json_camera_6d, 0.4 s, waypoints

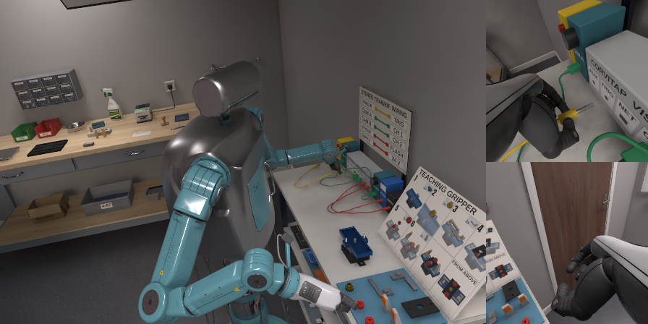R 229 310 813, 63 34 70, 65 26 -71, 12, tips 17 28 106, 18 66 108, 6 43 74. L 482 56 1755, 52 79 33, 16 29 -94, 1, tips 16 -35 106, 18 -57 109, 6 -45 63. Base. Camera 933, -13 -88 -45
{"right": {"position": [0.229, 0.310, 0.813], "rotation": [0.426, -0.903, 0.055, 0.650, 0.263, -0.713], "gripper": 0.012, "thumb": [0.017, 0.028, 0.106], "index": [0.018, 0.066, 0.108], "middle": [0.006, 0.043, 0.074]}, "left": {"position": [0.482, 0.056, 1.755], "rotation": [0.838, -0.545, -0.023, 0.163, 0.291, -0.943], "gripper": 0.001, "thumb": [0.016, -0.035, 0.106], "index": [0.018, -0.057, 0.109], "middle": [0.006, -0.045, 0.063]}, "base": [0.000, 0.000, 0.000]}

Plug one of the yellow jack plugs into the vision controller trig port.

{"right": {"position": [0.229, 0.310, 0.814], "rotation": [0.424, -0.904, 0.053, 0.653, 0.265, -0.710], "gripper": 0.012, "thumb": [0.017, 0.027, 0.106], "index": [0.018, 0.066, 0.108], "middle": [0.006, 0.044, 0.074]}, "left": {"position": [0.489, 0.054, 1.756], "rotation": [0.838, -0.544, -0.024, 0.163, 0.292, -0.943], "gripper": 0.000, "thumb": [0.020, -0.055, 0.094], "index": [0.023, -0.035, 0.093], "middle": [0.006, -0.044, 0.064]}, "base": [0.000, 0.000, 0.000]}
